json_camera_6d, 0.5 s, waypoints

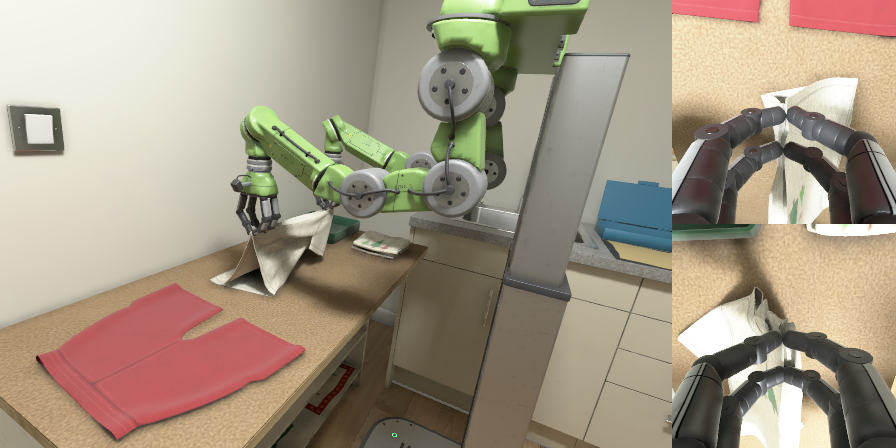R -27 -61 1203, -10 96 28, 87 21 -43, 0, tips 18 -9 144, 18 6 143, -18 4 142, -18 -5 143. L -198 14 894, -9 96 28, -88 -21 43, 0, tips 19 9 144, 18 -6 143, -18 -8 144, -18 7 143. Base. Camera 466, 10 -96 -28
{"right": {"position": [-0.027, -0.061, 1.203], "rotation": [0.474, -0.202, 0.857, 0.875, 0.215, -0.434], "gripper": 0.000, "thumb": [0.018, -0.009, 0.144], "index": [0.018, 0.006, 0.143], "middle": [-0.018, 0.004, 0.142], "ring": [-0.018, -0.005, 0.143]}, "left": {"position": [-0.198, 0.014, 0.894], "rotation": [-0.474, 0.210, -0.855, -0.876, -0.207, 0.435], "gripper": 0.000, "thumb": [0.019, 0.009, 0.144], "index": [0.018, -0.006, 0.143], "middle": [-0.018, -0.008, 0.144], "ring": [-0.018, 0.007, 0.143]}, "base": [0.000, 0.000, 0.000]}

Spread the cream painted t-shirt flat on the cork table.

{"right": {"position": [-0.006, -0.026, 1.198], "rotation": [0.489, -0.197, 0.850, 0.867, 0.218, -0.448], "gripper": 0.000, "thumb": [0.018, 0.020, 0.126], "index": [0.018, -0.031, 0.115], "middle": [-0.018, -0.031, 0.115], "ring": [-0.018, 0.030, 0.115]}, "left": {"position": [-0.174, 0.048, 0.890], "rotation": [-0.473, 0.202, -0.858, -0.876, -0.213, 0.432], "gripper": 0.000, "thumb": [0.018, -0.019, 0.127], "index": [0.018, 0.030, 0.116], "middle": [-0.018, 0.031, 0.115], "ring": [-0.018, -0.031, 0.115]}, "base": [0.000, 0.000, 0.000]}
